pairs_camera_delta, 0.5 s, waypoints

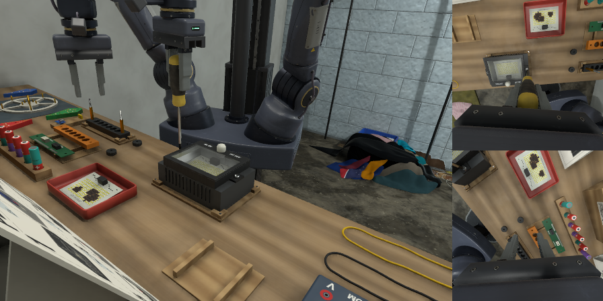R -315 -139 698, -5 90 44, -89 16 -43, 39. L -95 -138 612, -5 90 44, -67 -35 66, 29. Base. Camera 1163, 5 -90 -43

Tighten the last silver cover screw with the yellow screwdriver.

R: position x=+0 y=+0 z=+0 | L: position x=-3 y=+0 z=-2 rotation rx=+2.7 ry=-58.6 rz=-28.1 grip=-29 | base forward=+0 left=+0 turn_left=+0.0
